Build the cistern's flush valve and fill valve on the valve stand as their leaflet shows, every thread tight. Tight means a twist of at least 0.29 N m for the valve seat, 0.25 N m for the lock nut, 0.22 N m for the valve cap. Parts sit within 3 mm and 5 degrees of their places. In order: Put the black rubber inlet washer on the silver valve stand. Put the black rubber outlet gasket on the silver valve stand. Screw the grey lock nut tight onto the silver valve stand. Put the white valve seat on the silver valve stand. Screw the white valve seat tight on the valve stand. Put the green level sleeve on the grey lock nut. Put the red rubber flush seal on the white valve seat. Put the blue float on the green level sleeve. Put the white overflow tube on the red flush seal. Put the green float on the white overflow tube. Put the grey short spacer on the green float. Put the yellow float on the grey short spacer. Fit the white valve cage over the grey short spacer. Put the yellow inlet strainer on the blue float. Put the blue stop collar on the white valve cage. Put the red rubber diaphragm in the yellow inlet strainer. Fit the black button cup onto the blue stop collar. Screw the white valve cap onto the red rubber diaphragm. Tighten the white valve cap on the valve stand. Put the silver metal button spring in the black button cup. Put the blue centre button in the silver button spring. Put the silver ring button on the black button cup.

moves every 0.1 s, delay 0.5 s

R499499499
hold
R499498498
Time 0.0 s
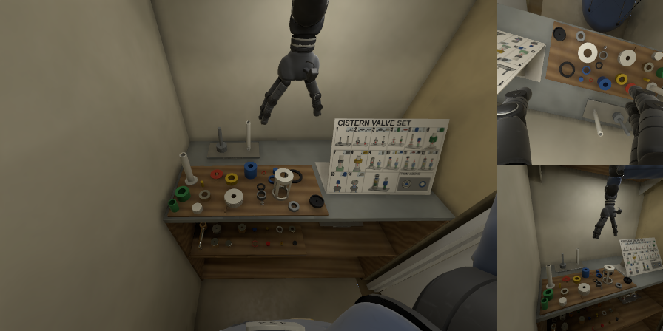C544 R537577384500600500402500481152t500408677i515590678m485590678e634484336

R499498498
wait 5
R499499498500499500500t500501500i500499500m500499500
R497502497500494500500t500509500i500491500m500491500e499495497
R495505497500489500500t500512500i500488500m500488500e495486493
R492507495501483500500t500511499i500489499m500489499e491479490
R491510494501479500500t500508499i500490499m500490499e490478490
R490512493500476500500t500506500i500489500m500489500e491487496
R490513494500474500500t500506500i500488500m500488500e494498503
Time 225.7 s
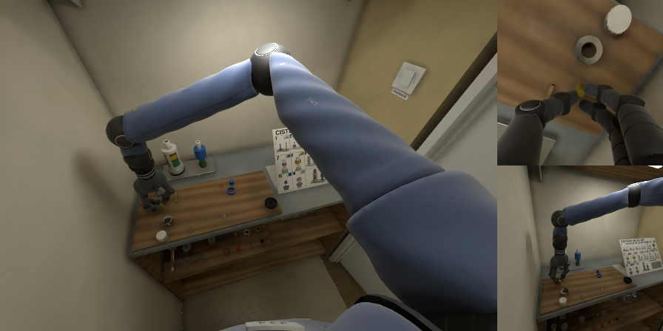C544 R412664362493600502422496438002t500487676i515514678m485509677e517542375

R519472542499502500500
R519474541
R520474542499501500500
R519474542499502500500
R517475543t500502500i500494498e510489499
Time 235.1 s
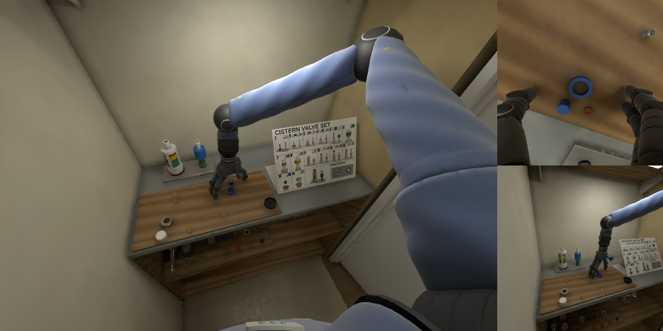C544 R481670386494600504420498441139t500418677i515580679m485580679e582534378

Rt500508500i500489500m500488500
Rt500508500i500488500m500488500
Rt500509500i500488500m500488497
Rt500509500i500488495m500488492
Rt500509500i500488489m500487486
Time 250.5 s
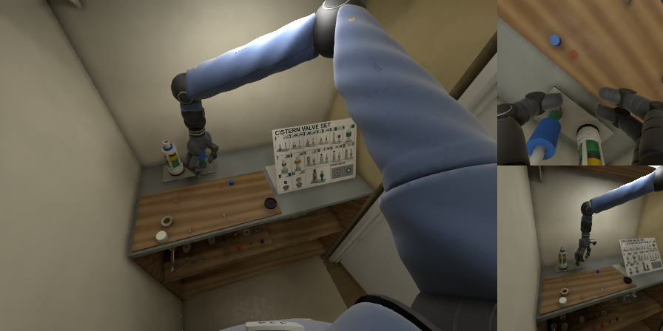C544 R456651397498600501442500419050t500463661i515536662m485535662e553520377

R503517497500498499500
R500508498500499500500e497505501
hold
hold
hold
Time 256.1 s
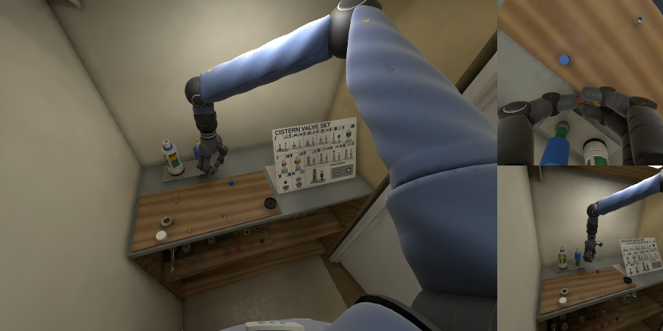C544 R464649399500600500439500421005t500484659i515510660m485514661e561519377

R477492531501509499500m500494497
R484497521501507500500
R492500512
R497500505502502500500
Rt500502499m500495497
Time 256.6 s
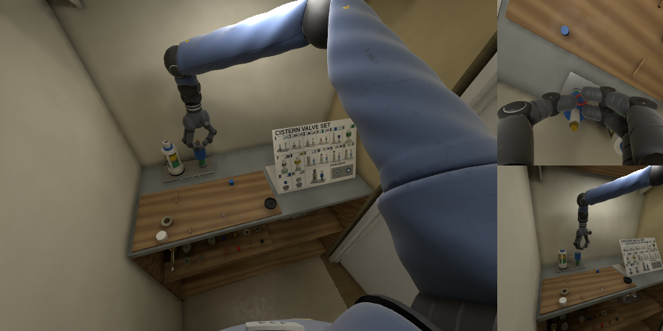C544 R449633417500600499422499438005t500484659i515510660m485514661e545515375

hold
hold
hold
Re499509502
Re501518505
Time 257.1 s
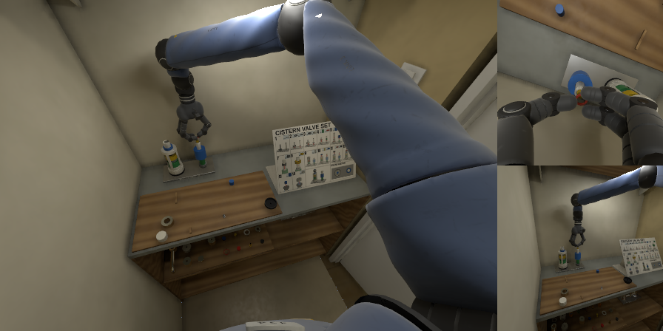C544 R443632428501600499415500447005t500484659i515510660m485514661e534517374

Re502522506
hold
hold
hold
hold
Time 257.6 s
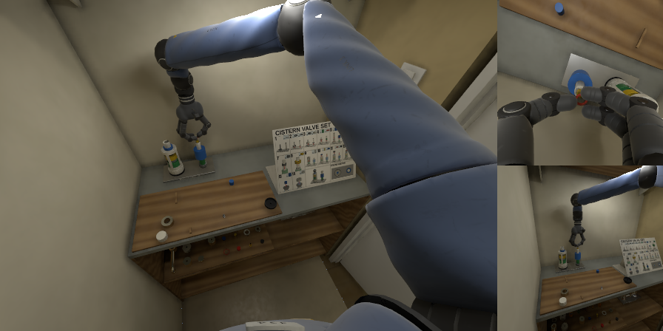C544 R442632428501600500415501447005t500484659i515510660m485514661e534518375

R500499499496500500500e491503499
R501500499491500501500e486499497
R500501500489500502500e482498496
R501501500490500501500e479498495
R500501500493500501500e483500496
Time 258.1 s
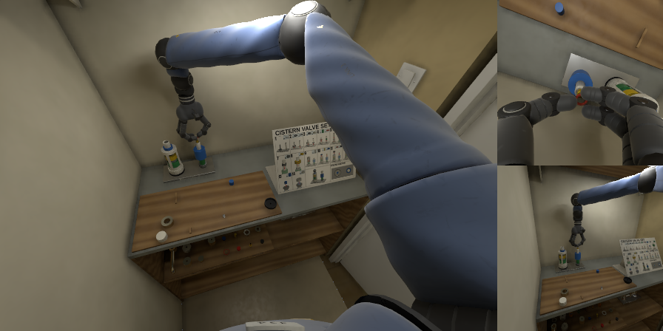C544 R442632428501600500415500447005t500484659i515510660m485513661e536523376

R500501499e490498497
R501503498e493498498
R500504498e493501499
R499504498e494504500
R499504498
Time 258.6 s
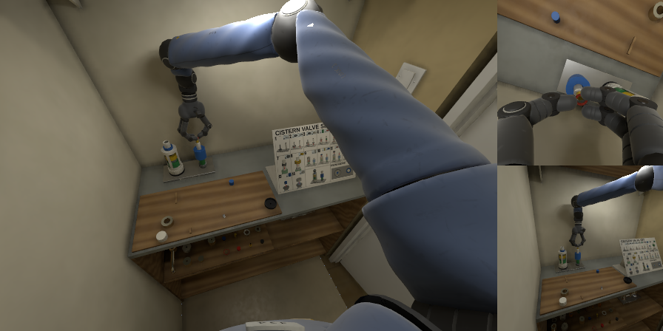C544 R443633428499599486415492448005t500484659i515510660m485513661e530521375

R500504498
R500503499
R500501499
hold
hold
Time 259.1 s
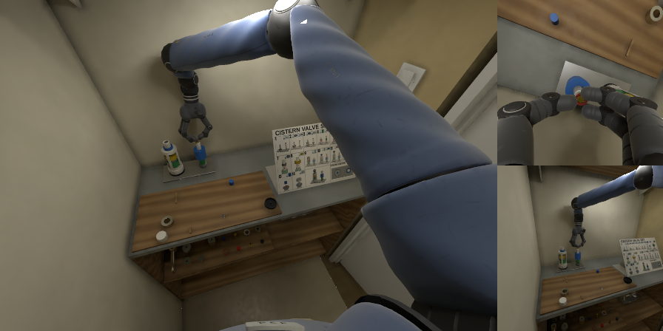C544 R443635428498599483415490448005t500484659i515510660m485513661e528519374

hold
hold
Rt500501499m500497498
Rt500501500m500499500
Rt500499500i500502500m500501500
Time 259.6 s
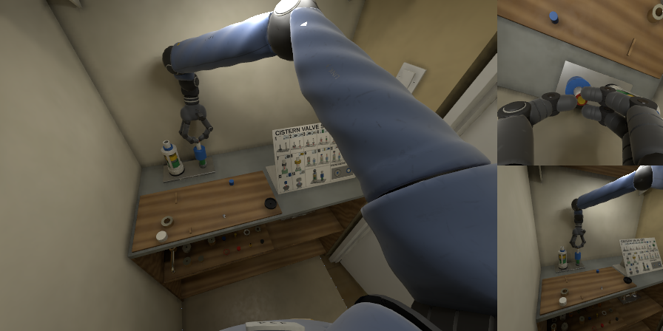C544 R443637428498599483415490448005t500484659i515510660m485513661e529520374

Rt500497500i500503500m500503500
Rt500495500i500505500m500505500
Rt500495500i500509500m500506499
Rt500497500
Rt500499500m500502500
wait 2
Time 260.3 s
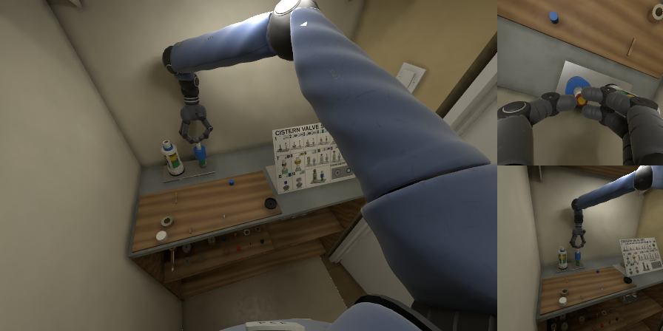C544 R443637428498599483415490448007t500483659i515511660m485515661e529520374

Rm500499500
hold
R499496499
R500490499
R500488498
R500492498
hold
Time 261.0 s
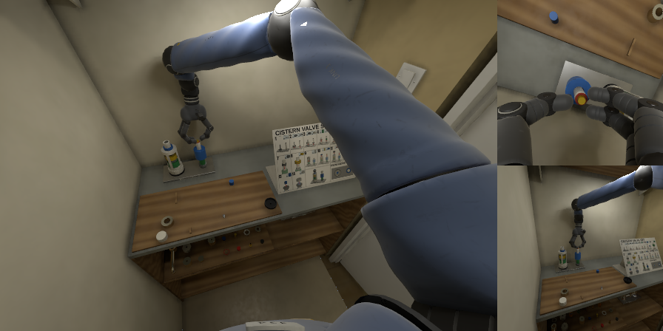C544 R443637428498599483415490448019t500478659i515520660m485520660e529520374

hold
R502494496502500501500
R507490492504500502500
R517491486504499502500
R525498480504500502500
